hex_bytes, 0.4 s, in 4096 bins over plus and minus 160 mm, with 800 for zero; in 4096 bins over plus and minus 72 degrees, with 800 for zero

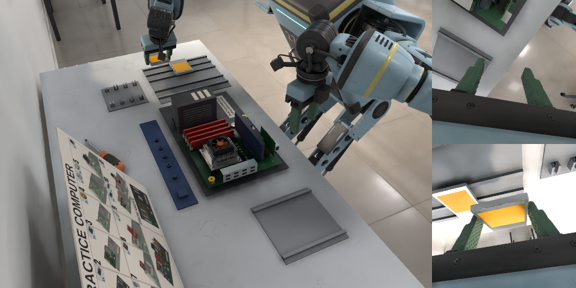R -222 641 1191, -20 88 44, -91 0 -41, 69. L 203 551 701, 0 100 0, 72 0 69, 60. Base. Camera 732, -1 66 75, 100 2 0

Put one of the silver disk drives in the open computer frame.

8E07E276D7F78F8806798800800800800800800756800800800
